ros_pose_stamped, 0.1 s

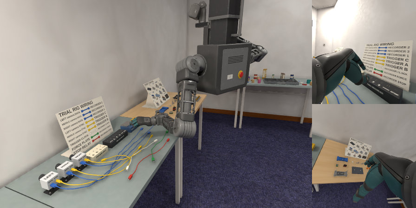R 399 -352 552, 0 0 -100, 100 0 0, 96, tips 15 -12 123, 21 106 124, 4 106 125, -13 107 122. L 402 413 137, 70 45 -55, 9 -82 -56, 12, tips 15 -28 124, 15 -66 125, 6 -44 74, -10 -40 66. Base. Camera -694 1004 681, 77 -56 -30, -60 -80 -4
right_pose: {position: {x: 0.3990, y: -0.3525, z: 0.5518}, orientation: {x: 0.707, y: 0.707, z: 0.000, w: 0.000}}
right_gripper: {position: 0.0960}
right_thumb: {thumb_x: 0.0149, thumb_y: -0.0121, thumb_z: 0.1231}
right_index: {index_x: 0.0211, index_y: 0.1057, index_z: 0.1242}
right_middle: {middle_x: 0.0039, middle_y: 0.1063, middle_z: 0.1253}
right_ring: {ring_x: -0.0125, ring_y: 0.1067, ring_z: 0.1216}
left_pose: {position: {x: 0.4017, y: 0.4133, z: 0.1374}, orientation: {x: -0.878, y: 0.072, z: -0.375, w: 0.288}}
left_gripper: {position: 0.0122}
left_thumb: {thumb_x: 0.0151, thumb_y: -0.0277, thumb_z: 0.1242}
left_index: {index_x: 0.0154, index_y: -0.0662, index_z: 0.1254}
left_middle: {middle_x: 0.0065, middle_y: -0.0436, middle_z: 0.0741}
left_ring: {ring_x: -0.0098, ring_y: -0.0403, ring_z: 0.0657}
base: {forward: 0.0000, left: 0.0000, turn_left: 0.000}

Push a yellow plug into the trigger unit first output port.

right_pose: {position: {x: 0.3988, y: -0.3521, z: 0.5515}, orientation: {x: 0.707, y: 0.707, z: 0.000, w: 0.000}}
left_pose: {position: {x: 0.3914, y: 0.4373, z: 0.1312}, orientation: {x: -0.884, y: -0.015, z: -0.369, w: 0.286}}
left_gripper: {position: 0.0125}
left_thumb: {thumb_x: 0.0150, thumb_y: -0.0276, thumb_z: 0.1242}
left_index: {index_x: 0.0150, index_y: -0.0668, index_z: 0.1256}
left_middle: {middle_x: 0.0064, middle_y: -0.0434, middle_z: 0.0742}
left_ring: {ring_x: -0.0099, ring_y: -0.0402, ring_z: 0.0658}
